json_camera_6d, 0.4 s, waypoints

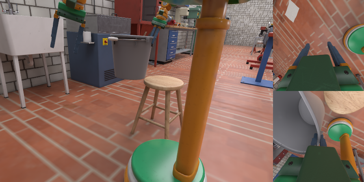R 91 -301 1014, -39 91 12, 89 40 -20, 8. L -254 -155 586, -36 86 37, 88 17 45, 64. Camera 796, 4 -94 -35
{"right": {"position": [0.091, -0.301, 1.014], "rotation": [0.233, -0.029, 0.972, 0.893, 0.403, -0.202], "gripper": 0.008}, "left": {"position": [-0.254, -0.155, 0.586], "rotation": [-0.319, -0.487, 0.813, 0.879, 0.170, 0.446], "gripper": 0.064}}

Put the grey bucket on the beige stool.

{"right": {"position": [0.235, -0.303, 1.039], "rotation": [0.500, 0.026, 0.866, 0.750, 0.487, -0.447], "gripper": 0.000}, "left": {"position": [-0.253, -0.155, 0.585], "rotation": [-0.319, -0.488, 0.813, 0.878, 0.171, 0.447], "gripper": 0.064}}
